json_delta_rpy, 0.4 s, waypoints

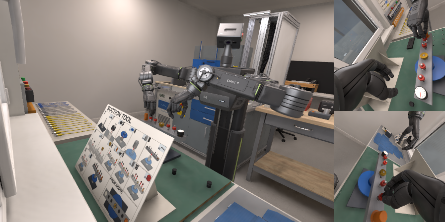R 441 -172 1007, 0 0 -100, 39 92 0, 10, tips 13 28 104, 20 50 105, 5 51 105, -9 35 48, -18 34 44. L 483 58 1061, -2 -1 -100, -76 64 0, 25, tips 12 -21 104, 20 -58 106, 5 -58 105, -8 -34 55, -18 -33 50. Base. Camera 998 533 1273, -66 -70 -27, -74 67 8

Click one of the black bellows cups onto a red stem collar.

{"right": {"position": {"x": 0.3, "y": 0.2, "z": -2.6}, "grip": 0.00, "thumb": {"thumb_x": -0.1, "thumb_y": 4.8, "thumb_z": -1.4}, "index": {"index_x": -0.2, "index_y": -0.8, "index_z": -0.3}, "middle": {"middle_x": 0.0, "middle_y": -2.8, "middle_z": -0.8}, "ring": {"ring_x": 0.0, "ring_y": 0.0, "ring_z": 1.0}, "little": {"little_x": 0.4, "little_y": 0.0, "little_z": 0.0}}, "left": {"thumb": {"thumb_x": 0.0, "thumb_y": -0.1, "thumb_z": 0.0}, "middle": {"middle_x": 0.0, "middle_y": -0.4, "middle_z": 0.0}, "ring": {"ring_x": -0.1, "ring_y": 0.1, "ring_z": -0.6}, "little": {"little_x": 0.2, "little_y": 0.0, "little_z": 0.0}}, "base": {"forward": 0.0, "left": 0.1, "turn_left": 0.0}}
